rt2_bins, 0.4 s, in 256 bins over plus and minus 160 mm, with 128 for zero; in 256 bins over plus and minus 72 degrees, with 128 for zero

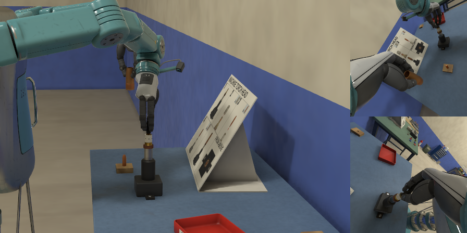R 451 -1 189, 0 0 -100, -28 -96 0, 7, tips 15 35 125, 24 57 126, 7 58 125. L 425 335 279, 1 0 -100, -79 61 0, 18, tips 15 -30 124, 24 -63 125, 6 -63 124. Base. Camera 302 -1497 545, 14 97 -22, 99 -14 2

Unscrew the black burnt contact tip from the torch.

0 128 128 128 128 128 143 255 129 131 127 127 125 127 128 127 127 128 128 128 128 128 128 247 128 128 128 128 128 128 128 128 128 128 128 128
